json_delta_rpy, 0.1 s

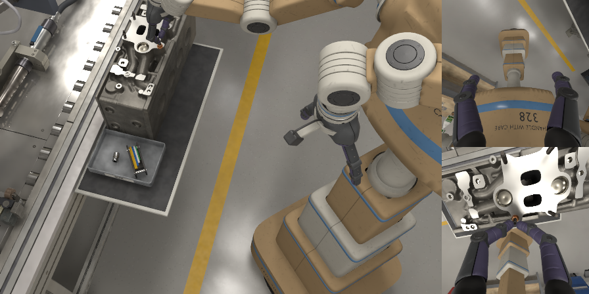R 377 -632 1129, 7 -8 -99, -85 -52 -2, 3, tips 0 -11 145, 0 9 145. L 315 -27 1416, -19 0 -98, 0 -100 0, 126, tips 0 75 146, 0 -74 147. Camera 681 193 2117, -25 -39 -88, -86 50 2

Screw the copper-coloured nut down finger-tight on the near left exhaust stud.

{"right": {"position": {"x": -7.8, "y": 9.0, "z": 12.7}, "rotation": {"roll": -2.3, "pitch": -2.3, "yaw": 0.4}, "grip": 0.13, "thumb": {"thumb_x": 0.0, "thumb_y": -7.4, "thumb_z": -0.1}, "index": {"index_x": 0.0, "index_y": 7.4, "index_z": 0.4}}, "left": {"position": {"x": -1.5, "y": 1.3, "z": 0.5}}}
